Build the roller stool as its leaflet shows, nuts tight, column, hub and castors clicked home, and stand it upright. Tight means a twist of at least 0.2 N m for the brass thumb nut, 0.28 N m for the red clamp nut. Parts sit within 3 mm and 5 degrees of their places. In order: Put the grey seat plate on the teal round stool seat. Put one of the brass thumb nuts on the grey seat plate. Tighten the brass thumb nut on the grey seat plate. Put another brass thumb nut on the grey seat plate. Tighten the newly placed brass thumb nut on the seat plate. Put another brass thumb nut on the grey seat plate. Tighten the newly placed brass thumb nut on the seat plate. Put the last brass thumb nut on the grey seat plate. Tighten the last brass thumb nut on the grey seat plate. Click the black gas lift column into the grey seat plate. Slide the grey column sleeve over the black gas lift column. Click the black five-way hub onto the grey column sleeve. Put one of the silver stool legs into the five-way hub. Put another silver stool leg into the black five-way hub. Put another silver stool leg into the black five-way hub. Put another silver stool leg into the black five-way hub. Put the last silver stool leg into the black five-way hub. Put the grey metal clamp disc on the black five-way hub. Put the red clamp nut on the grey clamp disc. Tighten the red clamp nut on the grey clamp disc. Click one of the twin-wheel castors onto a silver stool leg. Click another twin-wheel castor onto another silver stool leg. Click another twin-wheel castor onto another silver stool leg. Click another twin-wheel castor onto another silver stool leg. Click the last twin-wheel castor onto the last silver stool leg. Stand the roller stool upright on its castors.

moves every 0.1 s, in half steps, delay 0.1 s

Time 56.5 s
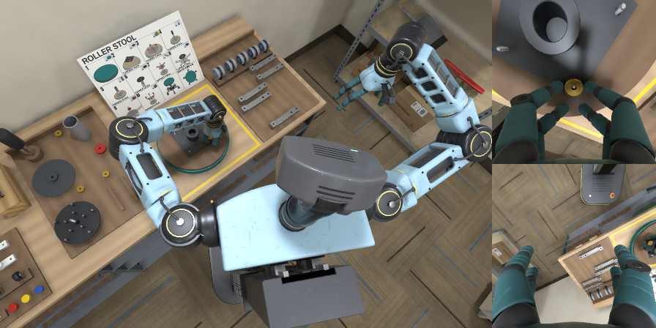C569 R601668367500600500401500485112t519434631i519566631m481566631r481434631e653648324 L491754374500600500527500596028t519522631i519477631m481483630r481516629e439667327

L495500521500344500500t500501500m500496501e511508506
L490498519500346500500e509504505
L485500517499346498500
L482498514502346499500t500495500i500505500m500505500r500496500
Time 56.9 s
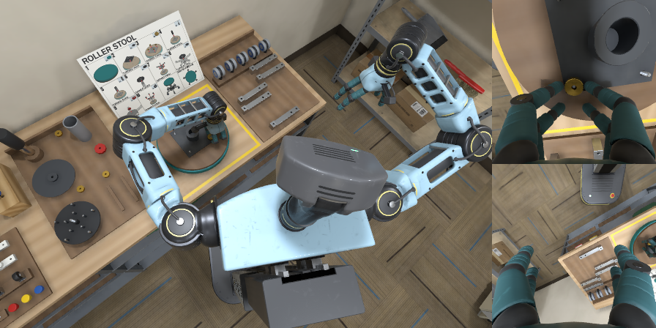C569 R601668367500600500401500485112t519434631i519566631m481566631r481434631e653648324 L490754378500600500433500574029t519523631i519477631m481478631r481521631e441667328

L478498509502346499500m500505500
L478500504500354500500i500505500m500505500
L484500502499396498500t500501500i500501500m500504500r500496500
L491500499500442500500t500497499i500505498m500503499r500498499
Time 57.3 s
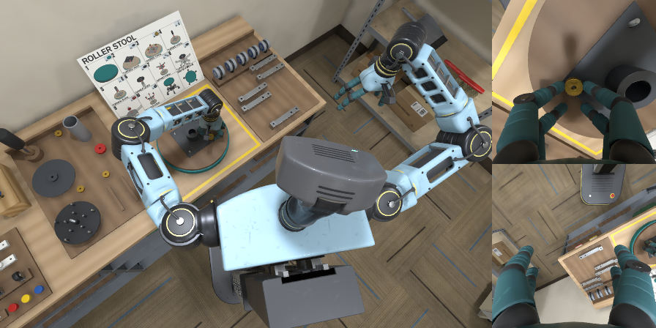C569 R601668367500600500401500485112t519434631i519566631m481566631r481434631e653648324 L487754379500600500400500508022t519519631i519480632m481483631r481518631e440668328

Lt500493498i500510497m500508497r500493498
Lt500489496i500515494m500512495r500488495
hold
L499498498t500489497i500515495m500508497r500492497
